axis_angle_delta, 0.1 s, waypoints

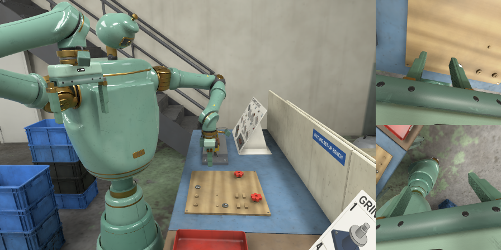R 328 -292 450, 0 0 -100, 0 -100 0, 110. L 302 282 92, 0 0 -100, 58 -81 0, 45. Base. Camera 925 -584 588, -63 73 -28, 76 64 -4

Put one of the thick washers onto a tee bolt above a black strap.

right position: 0.0 0.1 0.1; rotation: 0.30 0.93 0.21 0.2
left position: -0.1 -5.4 -0.9; rotation: 0.00 0.00 -1.00 8.5
base: 0.0 0.0 0.0
